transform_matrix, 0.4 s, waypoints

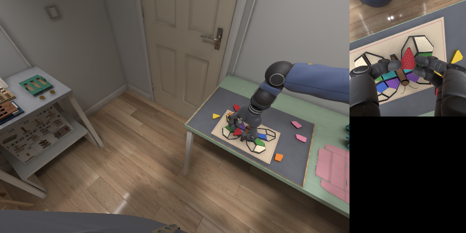R 713 -56 45, 6 9 -99, 54 83 11, 28, tips 0 -26 159, 15 24 160, -15 23 160. Camera 128 29 715, 60 29 -75, 43 -90 0
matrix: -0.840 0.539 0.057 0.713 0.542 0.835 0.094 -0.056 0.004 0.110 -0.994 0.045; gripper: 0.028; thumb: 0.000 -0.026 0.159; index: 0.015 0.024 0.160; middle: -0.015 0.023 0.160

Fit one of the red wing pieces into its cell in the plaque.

matrix: -0.820 0.568 0.061 0.698 0.572 0.814 0.106 -0.042 0.010 0.122 -0.992 0.040; gripper: 0.013; thumb: 0.000 -0.022 0.157; index: 0.015 0.021 0.159; middle: -0.015 0.021 0.159
